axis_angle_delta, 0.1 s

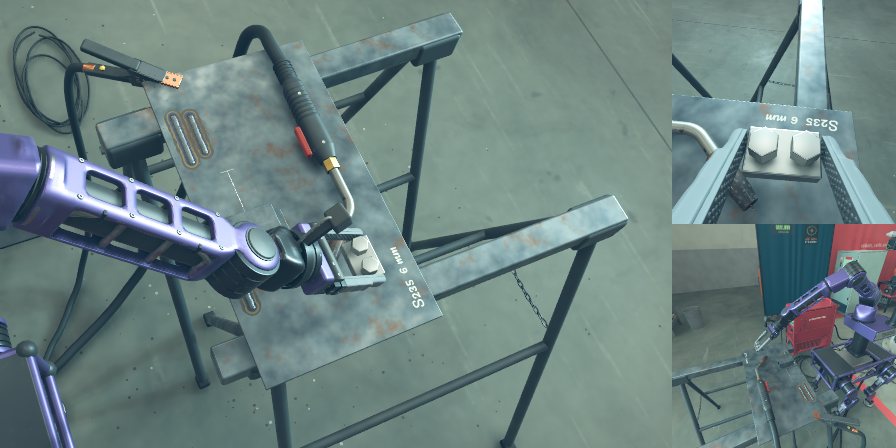R 779 6 893, 76 0 -65, 1 -100 0, 61. Camera 478 -248 1754, 30 33 -90, 90 -41 15

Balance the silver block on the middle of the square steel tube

position: -3.5 3.5 0.2; rotation: -0.70 0.56 0.44 0.1; gripper: 5.2
